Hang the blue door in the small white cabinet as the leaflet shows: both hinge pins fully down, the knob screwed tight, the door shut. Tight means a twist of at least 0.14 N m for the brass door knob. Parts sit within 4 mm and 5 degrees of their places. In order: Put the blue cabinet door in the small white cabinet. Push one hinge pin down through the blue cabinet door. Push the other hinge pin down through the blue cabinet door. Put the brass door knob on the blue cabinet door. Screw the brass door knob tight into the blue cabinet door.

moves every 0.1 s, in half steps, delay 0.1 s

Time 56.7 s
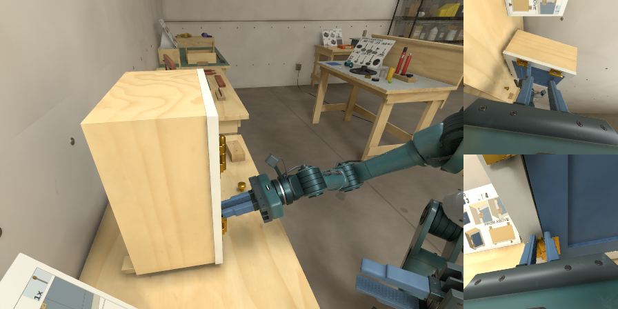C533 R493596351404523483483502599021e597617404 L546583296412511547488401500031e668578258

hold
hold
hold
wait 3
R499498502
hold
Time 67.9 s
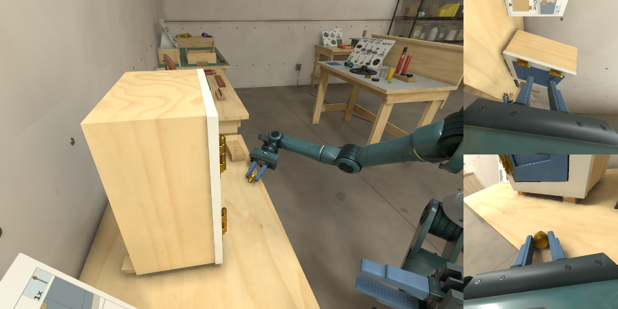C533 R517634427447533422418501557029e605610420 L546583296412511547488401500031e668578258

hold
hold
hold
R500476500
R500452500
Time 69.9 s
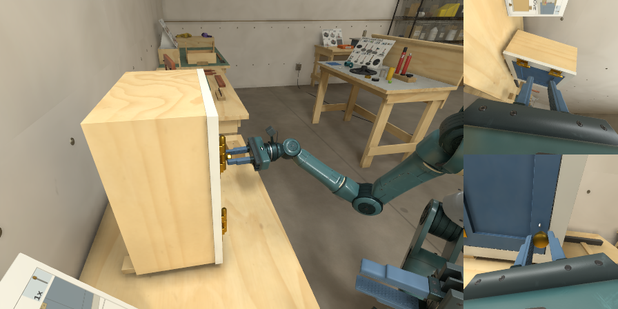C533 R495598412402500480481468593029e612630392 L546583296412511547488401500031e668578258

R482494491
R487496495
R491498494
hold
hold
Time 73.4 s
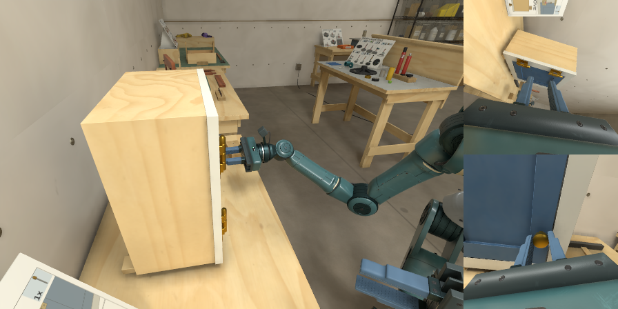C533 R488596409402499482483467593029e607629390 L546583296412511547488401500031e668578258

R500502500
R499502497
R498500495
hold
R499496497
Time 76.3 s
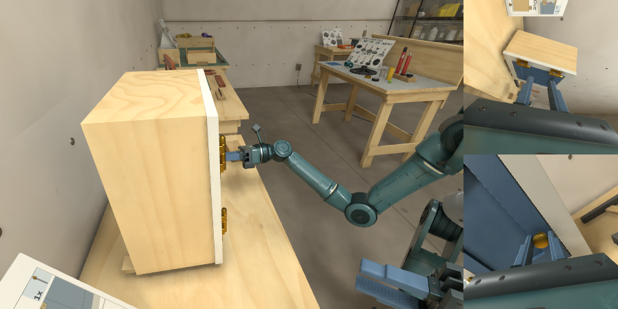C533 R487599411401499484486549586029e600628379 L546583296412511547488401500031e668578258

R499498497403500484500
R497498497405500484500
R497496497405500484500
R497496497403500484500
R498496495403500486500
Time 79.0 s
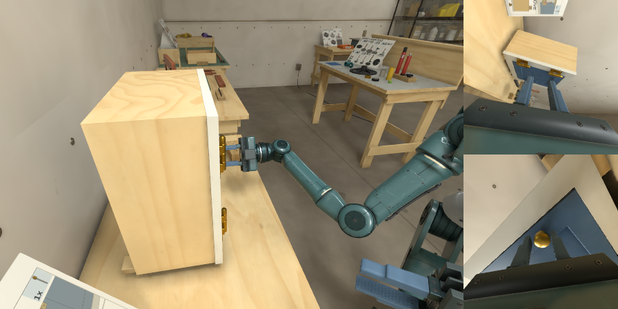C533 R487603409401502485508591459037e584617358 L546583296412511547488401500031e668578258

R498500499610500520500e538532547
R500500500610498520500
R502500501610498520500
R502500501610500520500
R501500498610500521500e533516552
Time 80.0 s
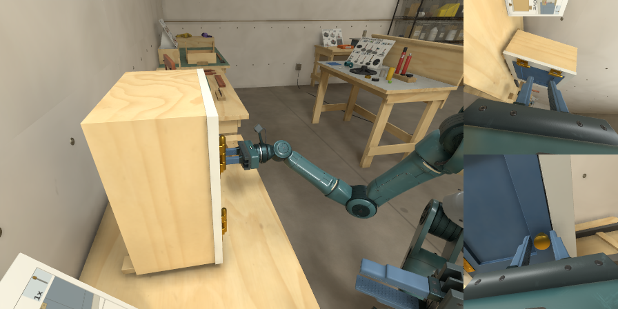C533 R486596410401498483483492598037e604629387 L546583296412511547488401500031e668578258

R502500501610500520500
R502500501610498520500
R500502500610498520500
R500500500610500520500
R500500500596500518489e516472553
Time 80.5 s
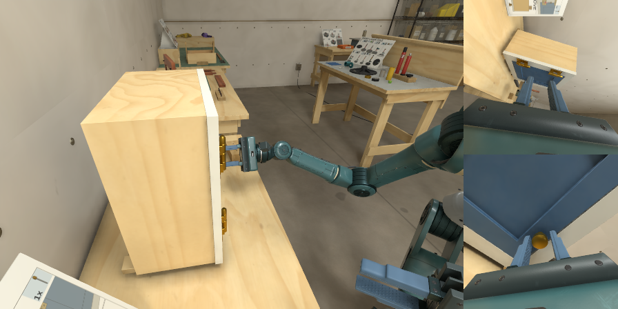C533 R487596406402499481492410544037e612624406 L546583296412511547488401500031e668578258

R500498500520500504500
R500500500438500489500
R500494500395502483500
R500496500387502482500
R498496499389500482496
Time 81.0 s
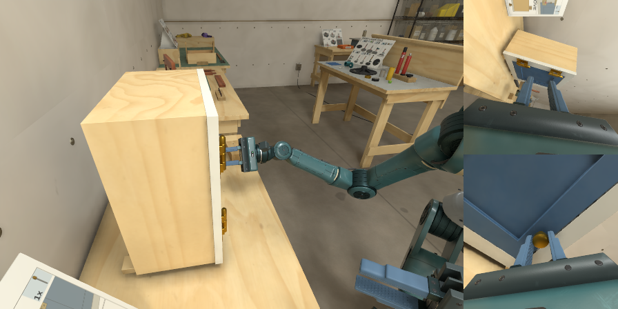C533 R487596407402499482489423563030e611625404 L546583296412511547488401500031e668578258

R497496501389500482500
R498496499390500480500e467510431
R498496499390502480500
R498496499389502482500
R498496499389502482500
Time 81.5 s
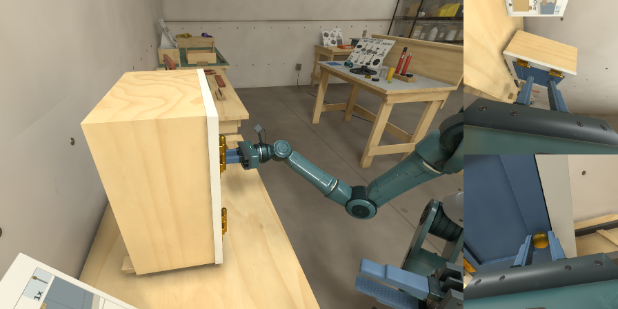C533 R486598411401499484484516597030e604629386 L546583296412511547488401500031e668578258

R498498499389500482500
R498498499390500480500
R498498499390500480500e459480439
R499498497390500480500
R499498497389502482500
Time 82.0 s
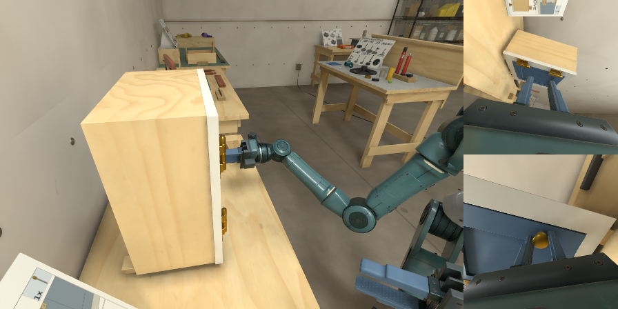C533 R486602411401501485495593536029e594626371 L546583296412511547488401500031e668578258

R498498499391502481500
R498498499391500481500
R499498497389500482500
R498498499389500482500e457450455
R498498499390500480500
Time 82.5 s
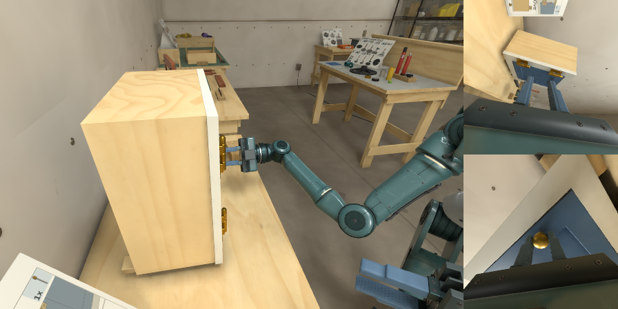C533 R487604408401502484512579440029e584617358 L546583296412511547488401500031e668578258

R500498500390502480500
R500496500390502480500
R498496499390500480500
R498496499389500482500
R498496499390502480500
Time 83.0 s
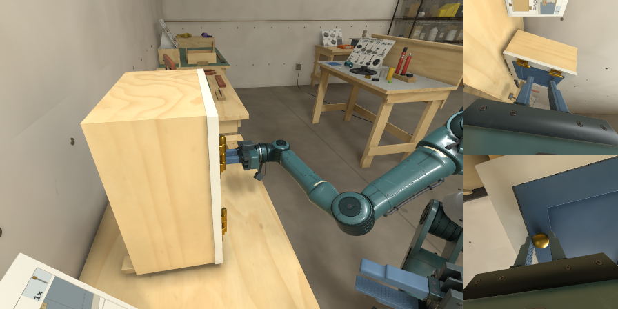C533 R487603404402503482518487402029e573602349 L546583296412511547488401500031e668578258

R500498500390502480500
R500498500391500481500
R499498497398500481500
R499498497433500489500
hold
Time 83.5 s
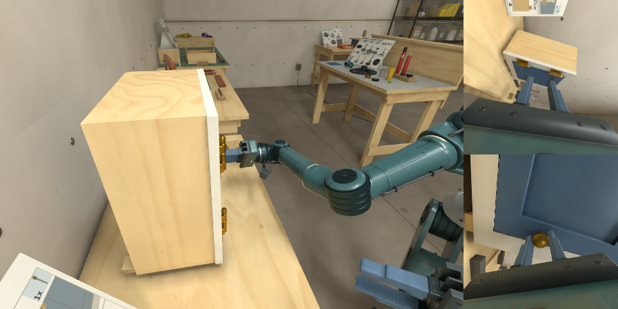C533 R487599404402501481508410456029e565583348 L546583296412511547488401500031e668578258

hold
hold
R501498498546500507514
R501498498590500516508
R500498500610498520500
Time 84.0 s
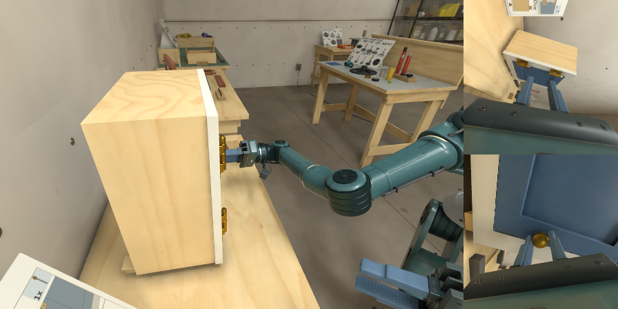C533 R487599404402502481510420441035e565583347 L546583296412511547488401500031e668578258

R499500502612498520500
R500500500612500520500
R501500498610500521500
R500498500610500521500
R500500500610500520500
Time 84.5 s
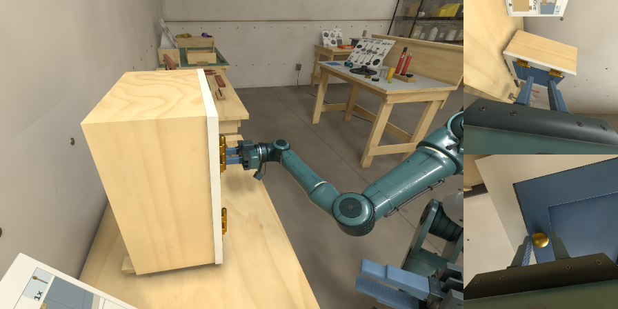C533 R487603405402503482518511402037e574603349 L546583296412511547488401500031e668578258

R500500500610500520500
R500500500609498519500e536550534
R500500500608498521500
R500500500610500521500
R500500500610500520500
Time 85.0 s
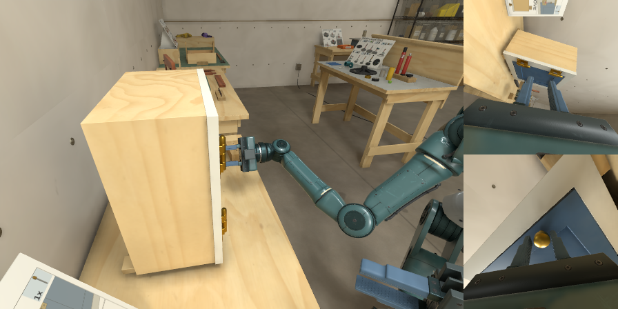C533 R486603409401502484508591459037e584617358 L546583296412511547488401500031e668578258

R502500501610500520500
R502500501610498520500
R501500498610498520500e536522551
R500498500610500521500
R500498500610500521500
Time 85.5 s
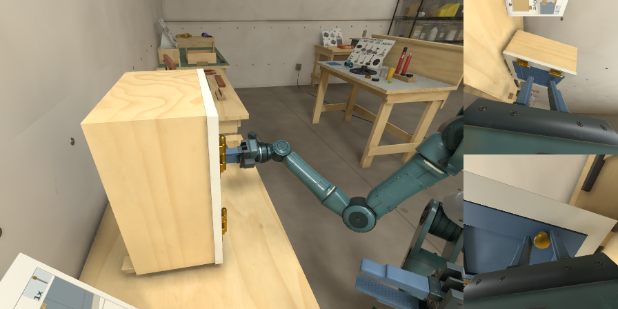C533 R486600411401500485491582556037e595626372 L546583296412511547488401500031e668578258

R502500501609500519500
R500500500610500520500
R500502500610500520500e531502559
R499502502610498520500
R499500502610498520500
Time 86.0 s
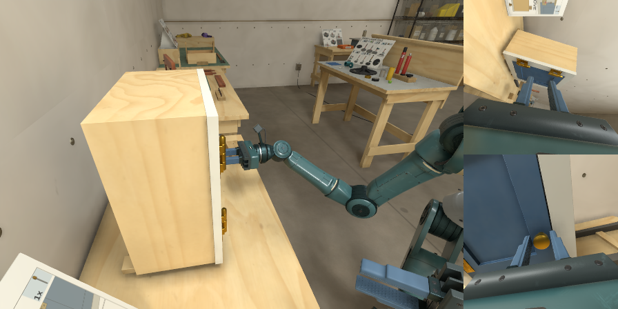C533 R486597410401498483484493598037e604629387 L546583296412511547488401500031e668578258

R500500500609500519500
R501500498609500519500e524482559
R501498498596500518489
R500500500520500504500
R500500500438500489500
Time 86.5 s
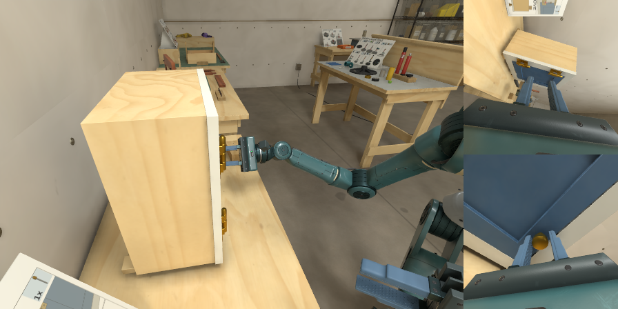C533 R487596406402499482490418557034e611625404 L546583296412511547488401500031e668578258

R499498502395500483500
R500498500387500482500
R500500500388502480496e469514426
R501500498390502480500
R501500498390500480500
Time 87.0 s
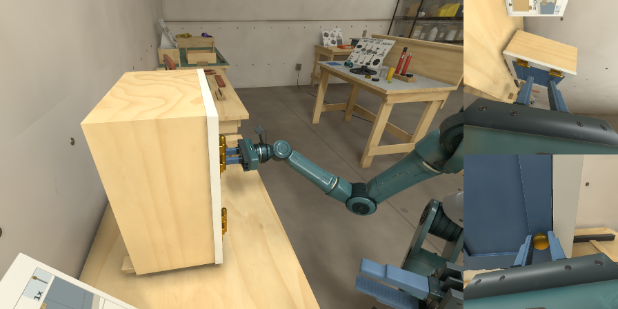C533 R486597410401499483484497599029e605628390 L546583296412511547488401500031e668578258

R499500497390500480500
R497500497390500480500
R497500497389500482500e462484438
R499500497389500482500
R500498496390500480500
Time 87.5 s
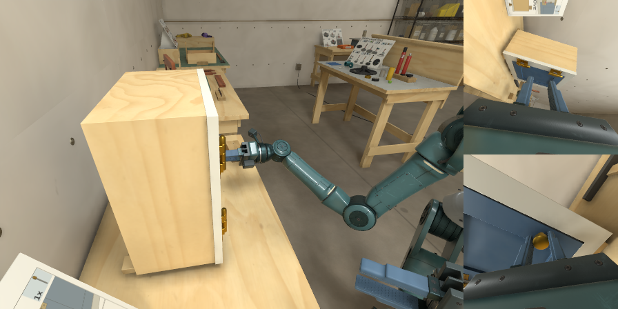C533 R486601412401500485492584553029e596627374 L546583296412511547488401500031e668578258

R500498496390500480500
R500496496389500482500e456466446
R500494496389500482500
R500494496389500482500
R500494496389500482500
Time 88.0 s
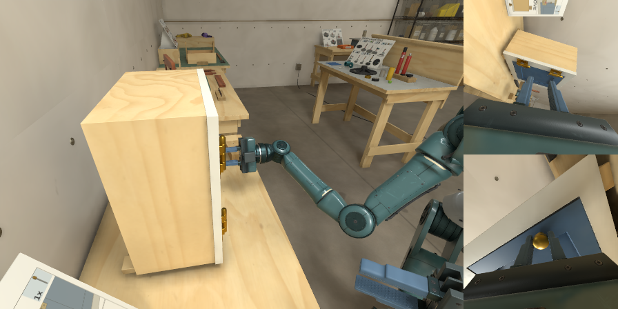C533 R486604409401502485509589455029e586619360 L546583296412511547488401500031e668578258

R500494496389500482500
R499494497391500483500
R499494497391500483500
R499494497390500480500e456430474
R499494497390500480500
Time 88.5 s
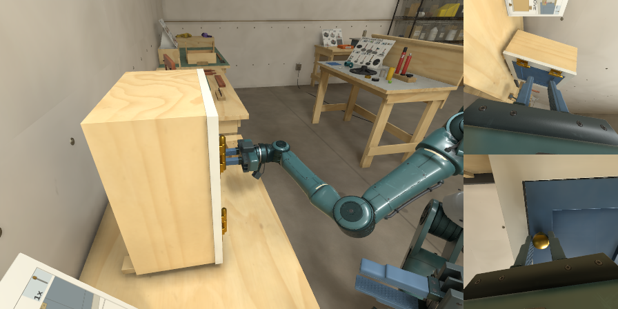C533 R487603405402503483517507402029e576606350 L546583296412511547488401500031e668578258

R501494498389500482500
R500494500391500483500
R500494500391500483500
R500496500390500480500
R500496500390500480500
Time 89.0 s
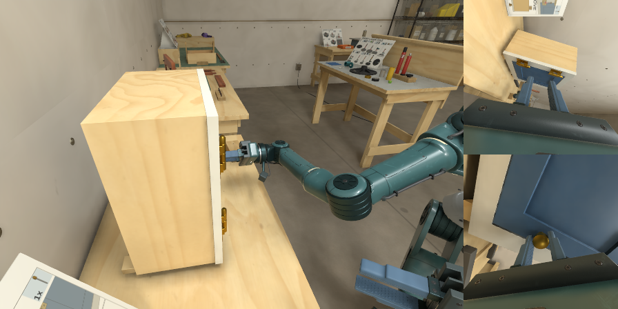C533 R487600403402501481510418444029e566586347 L546583296412511547488401500031e668578258

R500496500398500481500
R500496500435500490500
R500496500475500497500
hold
hold
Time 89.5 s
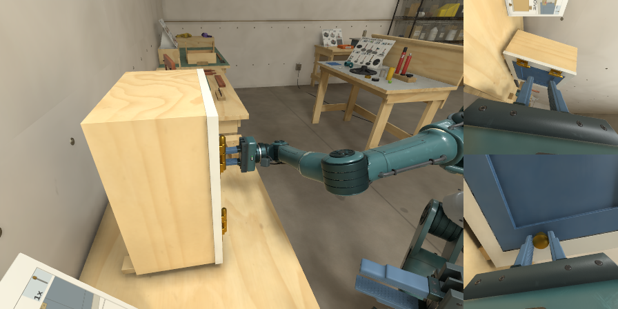C533 R487597404402500480500400501029e561572350 L546583296412511547488401500031e668578258

hold
hold
R500496500
R498494499
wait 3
R503496499516500504515
R504496500538500508508
R503498499568500512500
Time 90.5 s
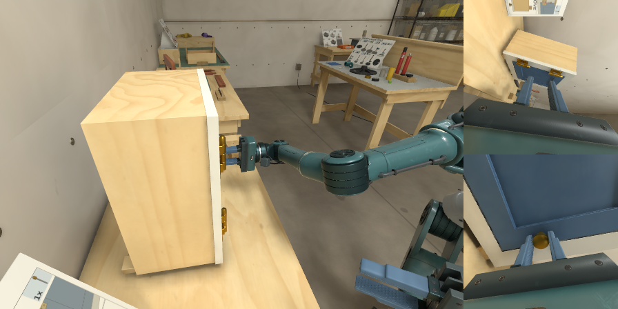C533 R487597404402500480501400497029e561573350 L546583296412511547488401500031e668578258

R502500501590500516500
R500500500602500519500
R499500502604500519500
R500500500604500519500
R500500500604500519500
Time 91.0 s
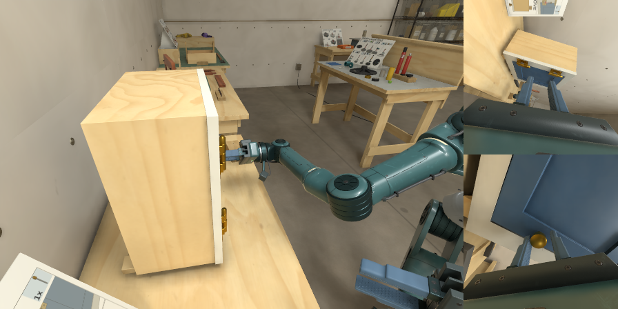C533 R487600403402502481513434426037e567588347 L546583296412511547488401500031e668578258

R502500501604500519500
R500500500604500519500
R500500500604500519500
R500502500606498520500
R500500500604498519500
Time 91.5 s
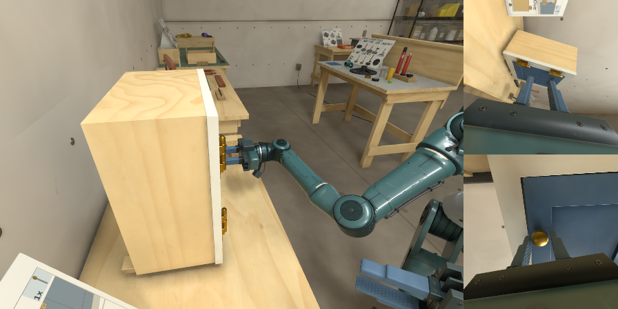C533 R487602405401503483517526405037e576606350 L546583296412511547488401500031e668578258

R500500500604500519500
R500500500604500519500
R500500500606500520500
R500500500604500519500
R502500501604500519500
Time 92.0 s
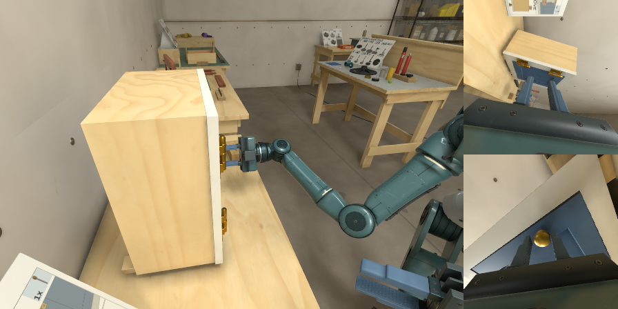C533 R486603409401502485506595469037e587620360 L546583296412511547488401500031e668578258

R502498501604498519500e535526548
R499498502606498520500
R499498502606500520500
R500498500604500519500
R500500500605500517500
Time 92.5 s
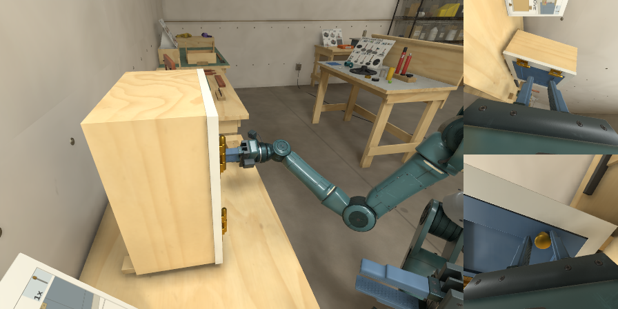C533 R486600411401499485490579561037e596627374 L546583296412511547488401500031e668578258

R500500500605500517500
R502502501604500519500e530504555
R502500501604500519500
R501500498607500518500
R501500498607498518500
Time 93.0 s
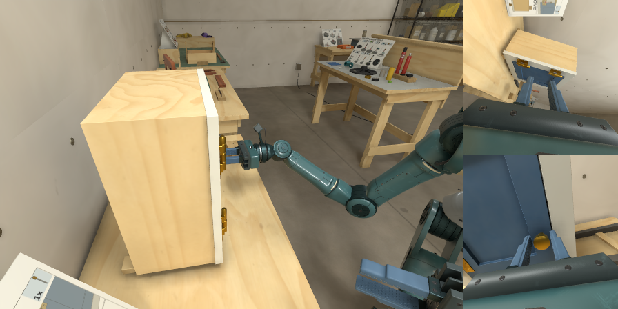C533 R486596410401498483484493598037e605629389 L546583296412511547488401499031e668578258

R502502501604498519500e525484561
R501500503588500517489
R500500500516500502500
R498500499438500489500
R499496502395502483500
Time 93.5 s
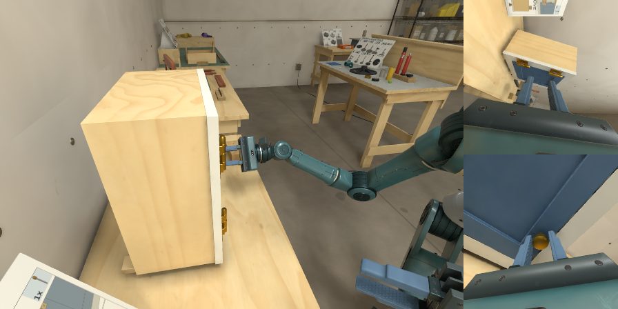C533 R487596407402499481488428568030e610626402 L546583296412511547488401500031e668578258

R499496502387502482500
R500496500388500480496
R500498500390500480500
R499498497389500482500e465498430
R499498497389500482500
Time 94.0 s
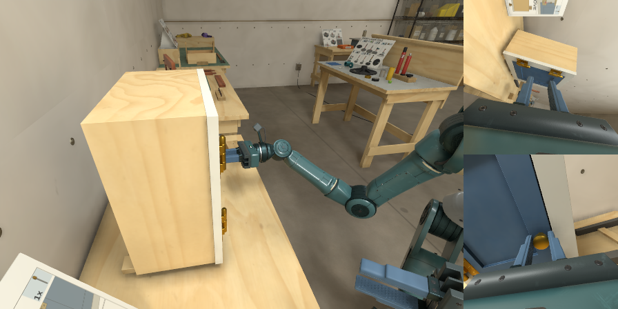C533 R486597411401499484484520597029e603628385 L546583296412511547488401500031e668578258

R500498496390500480500
R500496496390500480500
R500496496390500480500e460478437
R498496493387500482500
R498496493389500482500
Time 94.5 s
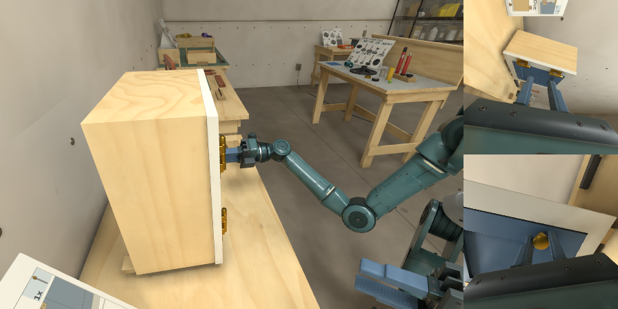C533 R486601412401501485496595532030e593625369 L546583296412511547488401500031e668578258

R498494493389500482500
R498494493389498482500
R498494493389498482500
R498492493389500482500e457446457
R500492496389500482500
